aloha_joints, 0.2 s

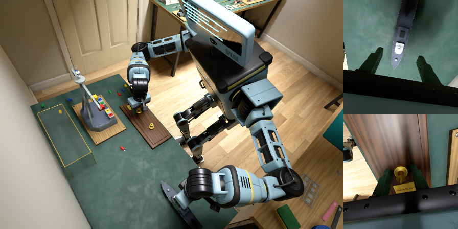R joints 102 20 -75 100 70 -101 -28, 489 -56 35, 0 -1 -100, 97 22 0, 42. L joints 114 75 -72 101 -91 99 -47, 482 462 141, 0 0 -100, 96 29 0, 74. Torso joints 298. Base. Camera 710 538 889, -36 -48 -80, -90 40 17
[1.997, 1.308, -1.262, 1.762, -1.582, 1.724, -0.828, 0.67, 1.777, 0.352, -1.303, 1.741, 1.230, -1.761, -0.489, 0.38, 0.298, 0.000, 0.000, 0.000]

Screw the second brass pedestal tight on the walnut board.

[1.997, 1.308, -1.262, 1.761, -1.582, 1.724, -0.828, 0.67, 1.777, 0.352, -1.303, 1.741, 1.230, -1.761, -0.490, 0.32, 0.298, 0.000, 0.000, 0.000]
